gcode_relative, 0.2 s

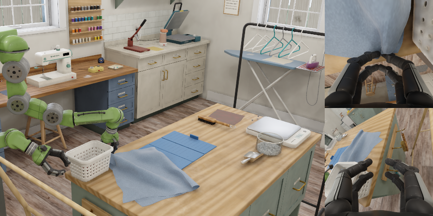R 444 180 1036, 66 53 -53, 28 -83 -48, 28, tips 19 -22 146, 18 22 147, -18 22 147, -18 -22 147. L 319 555 923, -25 1 -97, -29 -95 7, 0, tips 18 12 146, 18 -4 144, -18 -5 144, -18 5 144. Camera 1706 -711 1924, -58 73 -36, 77 64 5

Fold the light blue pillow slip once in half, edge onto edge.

T1 G91 G1 X0.0 Y0.0 Z0.0 A0.0 B0.0 C0.0 S28.3
T2 G91 G1 X-0.1 Y-1.0 Z3.7 A-2.0 B0.8 C0.0 S0.0
